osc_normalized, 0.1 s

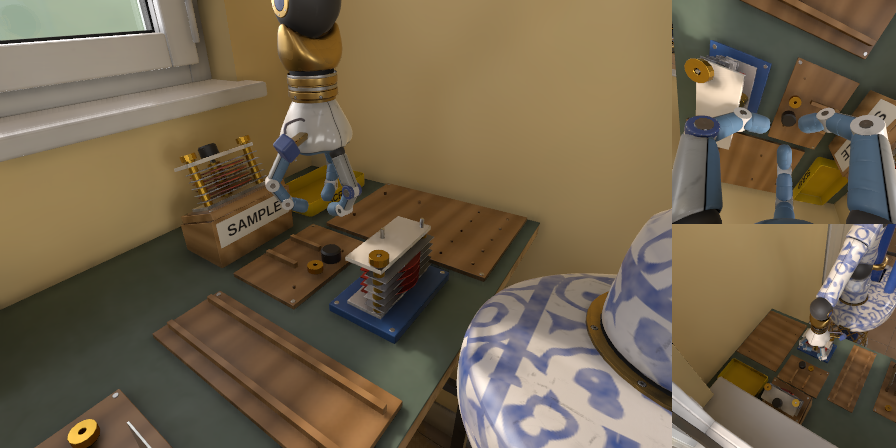R 467 -4 124, 0 0 -100, 99 -16 0, 36, tips 0 -26 132, 23 13 132, -22 13 132. Base. Camera 149 348 365, 56 -67 -49, -78 -62 -5

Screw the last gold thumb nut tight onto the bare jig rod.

[0.043, -0.010, -0.087, -0.001, 0.004, 0.270, 0.50, 0.000, 0.000, 0.000, 0.000, 0.000, 0.000, 0.000, 0.000, 0.000, 0.000, 0.000, 0.000]
